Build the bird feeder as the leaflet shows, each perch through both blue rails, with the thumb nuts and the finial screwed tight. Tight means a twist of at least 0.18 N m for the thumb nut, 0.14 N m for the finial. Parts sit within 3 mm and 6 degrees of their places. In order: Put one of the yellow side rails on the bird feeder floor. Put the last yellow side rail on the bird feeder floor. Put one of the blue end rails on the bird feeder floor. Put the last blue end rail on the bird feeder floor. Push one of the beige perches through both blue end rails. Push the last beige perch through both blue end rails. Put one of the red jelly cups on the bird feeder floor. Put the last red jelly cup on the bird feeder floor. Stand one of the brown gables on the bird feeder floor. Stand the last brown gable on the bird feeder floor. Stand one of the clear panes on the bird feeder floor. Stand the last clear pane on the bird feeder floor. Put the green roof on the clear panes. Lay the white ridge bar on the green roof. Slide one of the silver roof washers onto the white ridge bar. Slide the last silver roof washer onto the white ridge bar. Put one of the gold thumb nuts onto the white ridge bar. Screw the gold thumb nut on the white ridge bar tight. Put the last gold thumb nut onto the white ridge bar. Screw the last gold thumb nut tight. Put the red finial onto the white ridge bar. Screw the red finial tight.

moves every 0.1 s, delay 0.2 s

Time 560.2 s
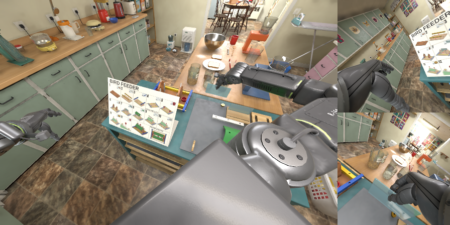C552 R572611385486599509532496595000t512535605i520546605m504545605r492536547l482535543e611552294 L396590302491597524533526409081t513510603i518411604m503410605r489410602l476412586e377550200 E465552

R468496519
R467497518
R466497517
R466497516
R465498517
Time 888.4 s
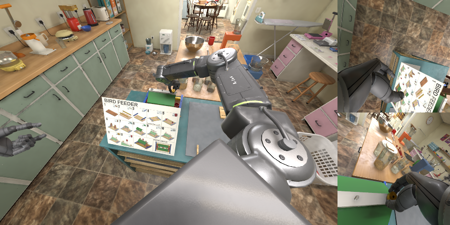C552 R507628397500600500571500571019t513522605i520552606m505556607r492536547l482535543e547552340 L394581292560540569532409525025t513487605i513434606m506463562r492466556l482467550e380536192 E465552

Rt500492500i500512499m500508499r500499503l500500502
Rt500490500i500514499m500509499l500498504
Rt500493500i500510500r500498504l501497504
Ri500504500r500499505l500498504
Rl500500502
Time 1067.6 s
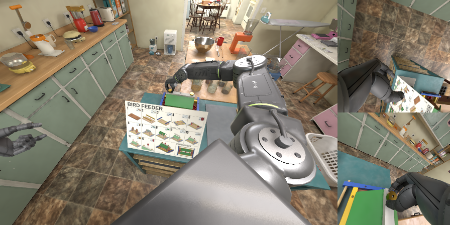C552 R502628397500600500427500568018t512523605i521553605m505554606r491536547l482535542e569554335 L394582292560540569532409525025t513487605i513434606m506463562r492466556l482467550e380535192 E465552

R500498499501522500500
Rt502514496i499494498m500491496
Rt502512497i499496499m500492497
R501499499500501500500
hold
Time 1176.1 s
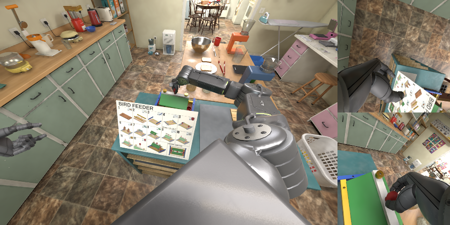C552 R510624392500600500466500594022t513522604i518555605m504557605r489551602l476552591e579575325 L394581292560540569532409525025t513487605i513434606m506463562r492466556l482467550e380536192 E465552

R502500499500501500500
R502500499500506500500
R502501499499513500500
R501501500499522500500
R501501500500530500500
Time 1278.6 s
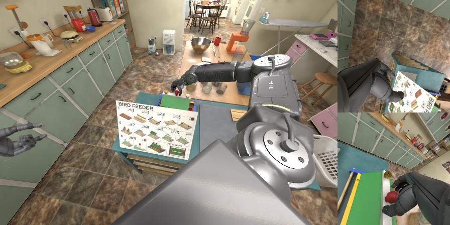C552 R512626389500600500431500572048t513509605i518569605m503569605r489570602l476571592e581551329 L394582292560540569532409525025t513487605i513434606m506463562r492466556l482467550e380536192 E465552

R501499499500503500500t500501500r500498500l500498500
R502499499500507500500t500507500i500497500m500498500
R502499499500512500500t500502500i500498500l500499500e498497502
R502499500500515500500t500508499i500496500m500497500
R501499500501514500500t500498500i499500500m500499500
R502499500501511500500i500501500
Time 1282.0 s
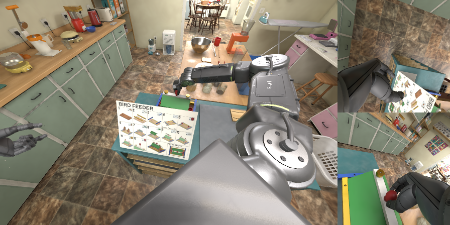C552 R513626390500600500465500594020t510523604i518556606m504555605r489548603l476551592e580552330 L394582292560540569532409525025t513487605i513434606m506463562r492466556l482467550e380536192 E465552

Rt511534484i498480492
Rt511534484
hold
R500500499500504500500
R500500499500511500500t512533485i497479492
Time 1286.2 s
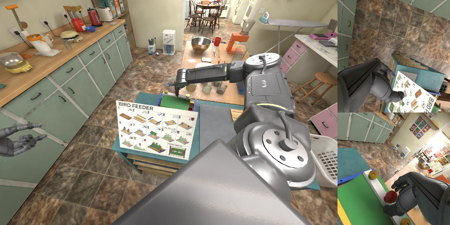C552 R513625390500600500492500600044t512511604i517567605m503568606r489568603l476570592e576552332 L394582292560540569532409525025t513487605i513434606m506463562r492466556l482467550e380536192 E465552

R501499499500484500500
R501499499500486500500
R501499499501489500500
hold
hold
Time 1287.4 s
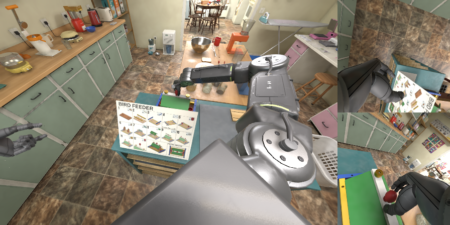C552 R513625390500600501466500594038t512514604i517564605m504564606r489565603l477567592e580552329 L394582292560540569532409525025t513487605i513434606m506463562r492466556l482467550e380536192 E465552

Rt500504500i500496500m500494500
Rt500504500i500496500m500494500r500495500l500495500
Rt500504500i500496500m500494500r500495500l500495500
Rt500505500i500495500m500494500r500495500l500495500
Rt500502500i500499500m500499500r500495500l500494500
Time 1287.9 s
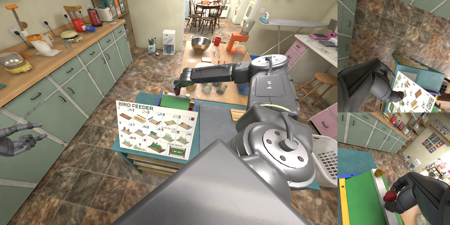C552 R513625390500600501466500594026t513519605i517558605m504557606r489557602l477561592e580552329 L394582292560540569532409525025t513487605i513434606m506463562r492466556l482467550e380536192 E465552

Rt501514496i500493498m500496498l500495500
Rt503527490i500487495m500493496
Rt504535484i500482493m500490495
Rt504533485
Rt504533485i499480493m501489496r500498500l500498500
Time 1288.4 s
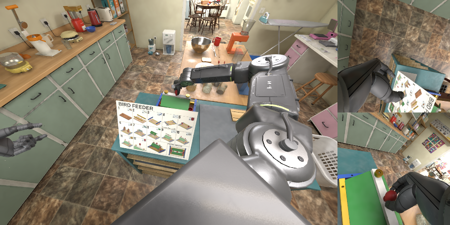C552 R513625390500600500466500594020t513522604i518556605m503554605r489551602l477552592e579552330 L394582292560540569532409525025t513487605i513434606m506463562r492466556l482467550e380536192 E465552

hold
hold
Rt503532485
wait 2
R500499499500507500500
R500499499500515500500
R499499499500521500500e490498506
R499500499500521500500
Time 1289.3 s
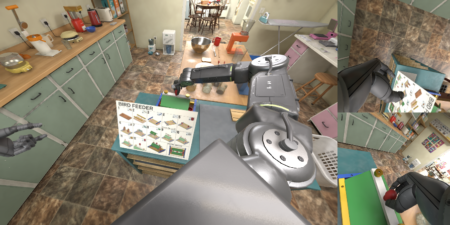C552 R513625390500600501469500595019t513523604i520557605m503554606r489549602l477550592e579552330 L394582292560540569532409525025t513487605i513434606m506463562r492466556l482467550e380536192 E465552

R500499499500515500500
Rt509532485m500487494
hold
hold
Rt511532485i496480492
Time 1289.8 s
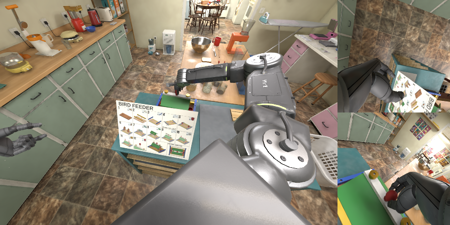C552 R513625390500600501493499600019t508524604i520555605m503555606r489549602l477550592e576551332 L394582292560540569532409525025t513487605i513434606m506463562r492466556l482467550e380536192 E465552

R500499499500501500500
R500500499500507500500
R500500499500513500500
R500500499500512500500t512532485m502488495
hold
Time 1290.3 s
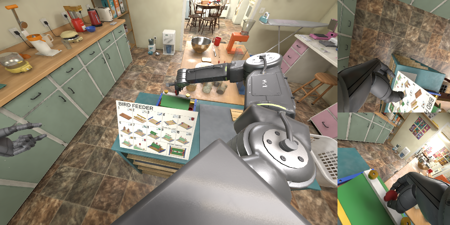C552 R513625390500600500495500600019t508524604i517556605m502554605r489549602l477550592e576552332 L394582292560540569532409525025t513487605i513434606m506463562r492466556l482467550e380536192 E465552

Rt515532485
hold
hold
R500500499500507500500
R500500499500512500500
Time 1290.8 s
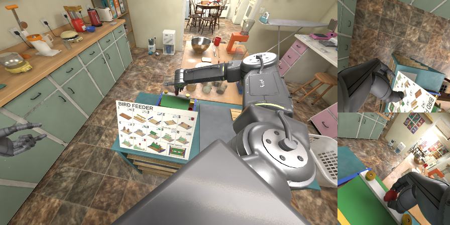C552 R513625390500600500505500600019t508523604i517556605m504554605r489549602l477550592e574552333 L394582292560540569532409525025t513487605i513434606m506463562r492466556l482467550e380536192 E465552

Rt514533484m500490496
R499500499500506500500
Rm500494497
Rt506529486i501476491m500496499r500499500l500499500
R498499500500500500500t497518491i501488496m500497500r500497500l500497500
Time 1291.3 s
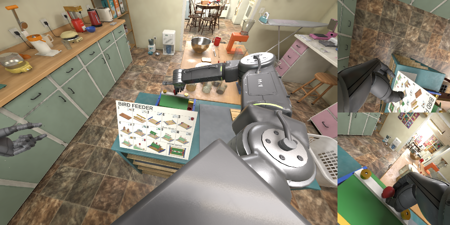C552 R513625390500600500516500599007t518530602i515555605m504544602r489549602l477550592e572552334 L394582292560540569532409525025t513487605i513434606m506463562r492466556l482467550e380536192 E465552

R499499500t496513493l500497500
Rt497511494m500499500l500498500
Rt495498501i502498499m500508502r500507501l499507501
Rt493479506i501513502m500520504r500517501l499515501
Rt493470506i501518502m500524503r500520500l500518500
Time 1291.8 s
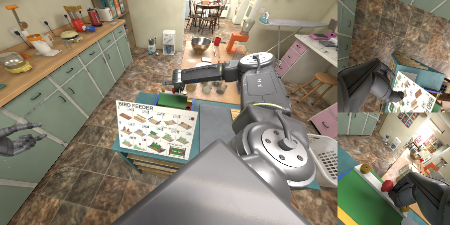C552 R513625390500600500516500599000t520543598i515546603m504541602r489546602l477547592e572552334 L394582292560540569532409525025t513487605i513434606m506463562r492466556l482467550e380536192 E465552

Rt495472505i501520502l500514500
Ri502513500m500510500r500508499l501509499
Rt499493500i501506500
Ri501501500
hold
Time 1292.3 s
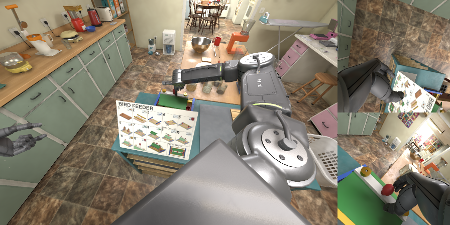C552 R513625390500600500516500599042t513512605i517568605m504567605r489567602l476568592e572552333 L394582292560540569532409525025t513487605i513434606m506463562r492466556l482467550e380536192 E465552

Rl500501500
hold
R501499499
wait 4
R500498499t500498500i500502500m500502500r500502500l500502500
R500496499
R500494499
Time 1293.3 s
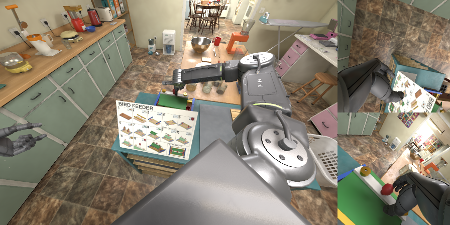C552 R513625390500600500516500599044t513511604i518568605m504568605r489568602l477570592e572552333 L394582292560540569532409525025t513487605i513434606m506463562r492466556l482467550e380536192 E465552

R501492499
R501490499
R501488499
R501486499
R502484499t500498500i500502500m500502500r500502500l500502500e502493499
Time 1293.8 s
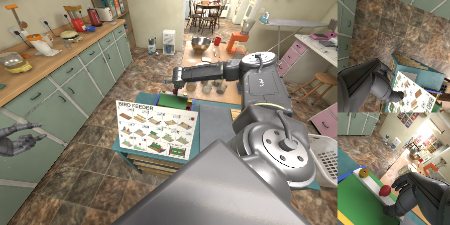C552 R513622390500600500516500599048t512509604i518570605m503569605r489570602l477572592e573551333 L394582292560540569532409525025t513487605i513434606m506463562r492466556l482467550e380536192 E465552

R504480499
R505477498t500497500i500502500m500502500r500503500
R507477497500499500500t500497500i500503500m500503500r500503500l501500500
R509479497501498500500l500502500
R513486496502496500500t500495500i500504500m500505500r500504500l500504499
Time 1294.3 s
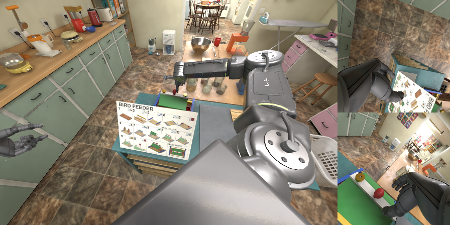C552 R514615390500600500516500599052t512507604i518572605m503571605r489572602l476574592e575550332 L394583292560540569532409525025t513487605i513434606m506463562r492466556l482467550e380536192 E465552

R516493495502495500500t500497500i500502500m500502500r500502500l500502500
R521498495503492499500t500494500i500505500m500505500r500506500l500504498
R526500494504490499500t500498500i500502500m500502500r501503500l500502499
R531500492505487500500t500494500i500506500m500507500r501507500l500506498
R535499489506485500500t500498500i500503500m500503500r500502500l500503499
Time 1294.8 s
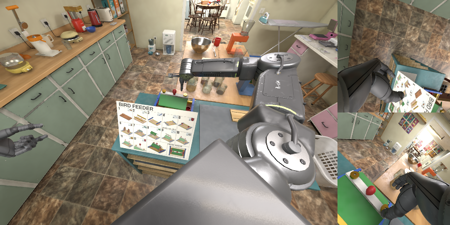C552 R521611389500600504508496600063t512501604i518577606m503577605r489578602l477578591e583549328 L394583292560540569532409525025t513487605i513434606m506463562r492466556l482467550e380536192 E465552

R537499489507484500500t500493500i500506500m500507500r500507500l500505498
R538499489507484501500t500497500i500502500m500502500r500502500l500502499
R537499490507485501500t500493499i500507499m500507500r500507500l500505497e532511461
R535499489507487502500t500498499i500503499m500503500r500503500l500502499
R535501488507488502500t501495499i500505499m500506500r500505500l500504498
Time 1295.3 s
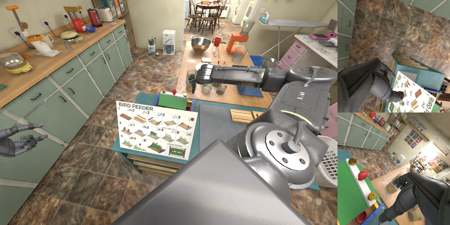C552 R536611385498599513485487598076t512495605i518583606m503584605r490584602l477584588e598552314 L394583292560540569532409525025t513487605i513434606m506463562r492466556l482467550e380536192 E465552

R535504487507488502500m500503500e522508460
R537508486506488502500
R537512485506488503500t500499500
R536515484506489503500
R534516484506490503500
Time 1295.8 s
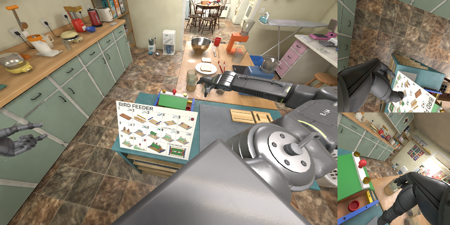C552 R552613381492597523467476591081t513489603i518589604m503589605r490590602l477588586e610556296 L394582292560540569532409525025t513487605i513434606m506463562r492466556l482467550e380536192 E465552

R531516484506490503500
R529516484506491503500
R526516484506492503500
R521516485506492503500
R516517487505493503500
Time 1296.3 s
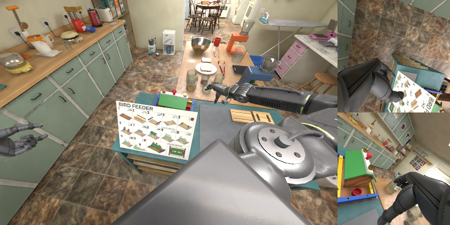C552 R566620375483594530454466582081t513489603i518589604m503589605r490590602l477588586e614552285 L394582292560540569532409525025t513487605i513434606m506463562r492466556l482467550e379536193 E465552

R512519489505494503500
R508520490504495503500
R505521490504495503500
R503522490504495503500
R503523491504496503500
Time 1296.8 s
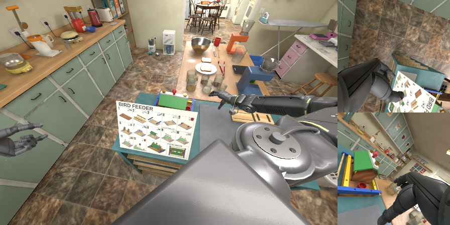C552 R571628370476590535448457574081t513489603i518589604m503589605r490590602l477588586e614549286 L394582292560540569532409525025t513487605i513434606m506463562r492466556l482467550e379536193 E465552

R502523492503497502500
R502522494503497502500e493507519
R501521495503497502500
R501520496502498502500e489503526
R501518496502498502500
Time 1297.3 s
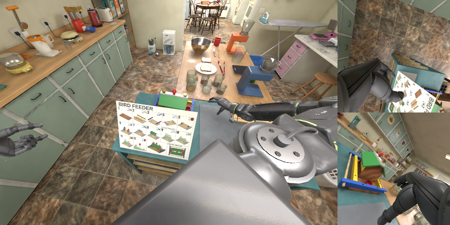C552 R572638367470587539446451569081t513489603i518589604m503589605r490590602l477588586e612554290 L394582292560540569532409525025t513487605i513434606m506463562r492466556l482467550e379536193 E465552

R501516496
R500512496502499501500
R500509497
R500506497
R500504497
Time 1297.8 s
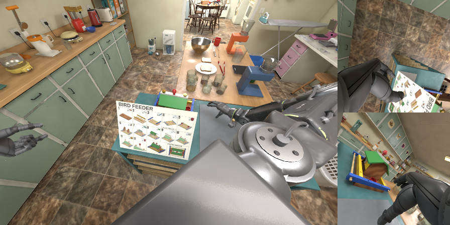C552 R573646366466585540446447566081t513489603i518589604m503589605r490590602l477588586e608555300 L394582292560540569532409525025t513487605i513434606m506463562r492466556l482467550e379536192 E465552

hold
hold
R500500499
hold
hold
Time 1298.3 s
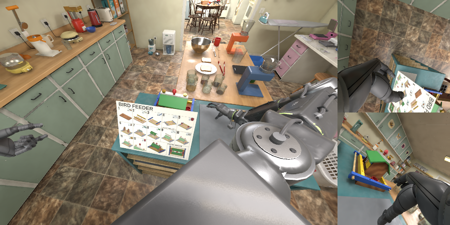C552 R573647365466585541446447565081t513489603i518589604m503589605r490590602l477588586e606556304 L394582292560540569532409525025t513487605i513434606m506463562r492466556l482467550e379536192 E465552

hold
hold
hold
hold
hold
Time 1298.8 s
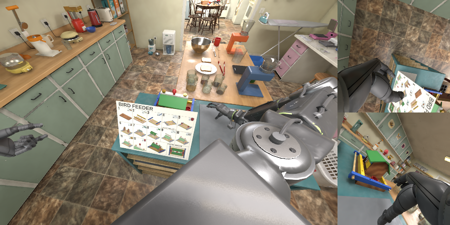C552 R573647365466585541446447566081t513489603i518589604m503589605r490590602l477588586e605556304 L394582292560540569532409525025t513487605i513434606m506463562r492466556l482467550e379536192 E465552

hold
hold
hold
hold
hold
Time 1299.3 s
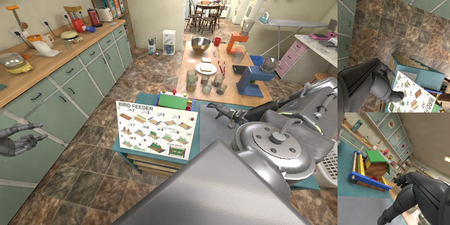C552 R573647365466585541446447566081t513489603i518589604m503589605r490590602l477588586e605556304 L394582292560540569532409525025t513487605i513434606m506463562r492466556l482467550e379536192 E465552

done
